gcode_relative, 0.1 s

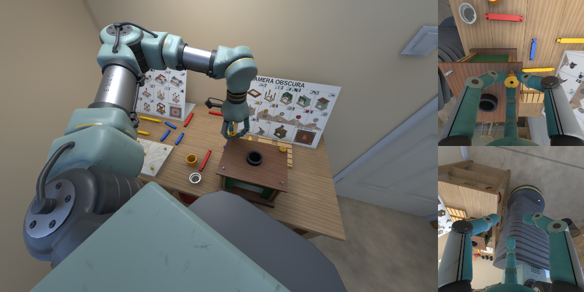R 336 -428 322, 0 29 -96, -100 0 0, 49, tips 0 -33 147, 28 16 147, -28 16 146. L 436 224 204, 0 0 -100, 66 75 0, 20, tips 0 19 146, 15 -9 146, -15 -9 146. Base. Head 35 50. Camera 88 43 599, 52 37 -77, 57 -82 0

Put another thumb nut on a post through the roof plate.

T1 G91 G1 X0.0 Y0.0 Z0.0 A0.0 B0.0 C0.0 S49.4
T2 G91 G1 X0.0 Y0.0 Z0.0 A0.0 B0.0 C0.0 S4.6
